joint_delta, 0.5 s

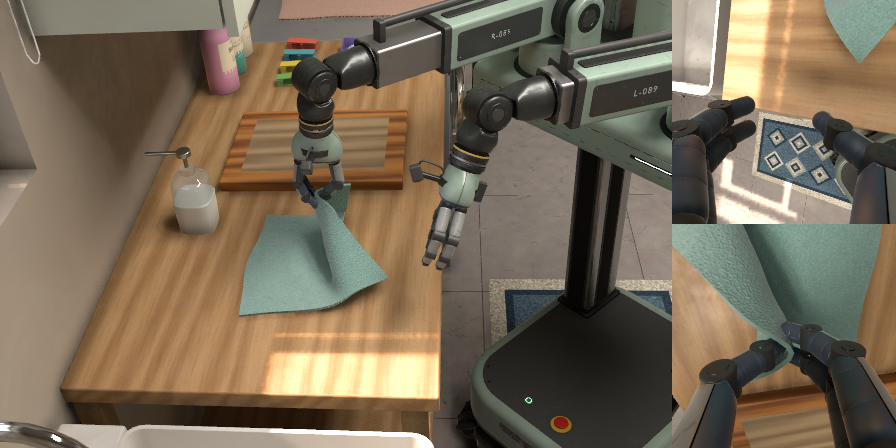R joints 7 94 115 -3 -90 42, 598 -255 104, 5 -6 -100, 66 -75 8, 0, tips 0 -5 146, 12 4 147, -12 4 147. L joints -19 94 5 -11 -66 68, 578 27 133, 50 1 -87, -59 -72 -35, 50, tips 0 34 145, 12 -33 147, -12 -33 147. Torso joints 682. Camera 1302 800 1051, -45 -64 -62, -77 63 -9

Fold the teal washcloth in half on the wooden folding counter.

Rt500530480i500478487m500476487 L421420509494642361501t500500500i500500500m500500500
